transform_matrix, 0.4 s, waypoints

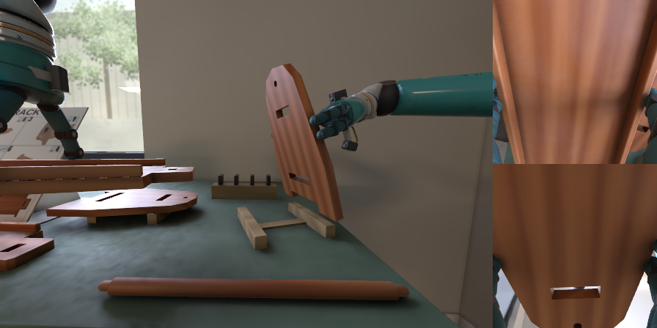R 486 -154 190, -10 94 -33, -99 -11 -1, 126, tips 0 -81 142, 12 80 143, -12 75 145. L 444 239 134, 0 0 -100, 99 11 0, 126, tips 0 76 145, 12 -78 144, -12 -78 144. Base. Head -9 6. Camera 179 -14 158, 98 -15 -10, -15 -99 0
right matrix: 0.041 -0.994 -0.098 0.486 -0.326 -0.106 0.939 -0.154 -0.944 -0.006 -0.329 0.190; gripper: 0.126; thumb: 0.000 -0.081 0.142; index: 0.012 0.080 0.143; middle: -0.012 0.075 0.145
left matrix: -0.112 0.994 0.000 0.444 0.994 0.112 0.002 0.239 0.002 0.000 -1.000 0.134; gripper: 0.126; thumb: 0.000 0.076 0.145; index: 0.012 -0.078 0.144; middle: -0.012 -0.078 0.144
base: 0.000 0.000 0.000
head: -0.150 0.100

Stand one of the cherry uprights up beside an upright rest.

right matrix: 0.025 -0.994 -0.110 0.485 -0.172 -0.113 0.979 -0.158 -0.985 -0.006 -0.174 0.193; thumb: 0.000 -0.052 0.150; index: 0.012 0.059 0.150; middle: -0.012 0.051 0.152
left matrix: -0.112 0.994 0.000 0.444 0.994 0.112 0.003 0.239 0.003 0.000 -1.000 0.135; gripper: 0.122; thumb: 0.000 0.046 0.151; index: 0.012 -0.062 0.150; middle: -0.012 -0.050 0.152
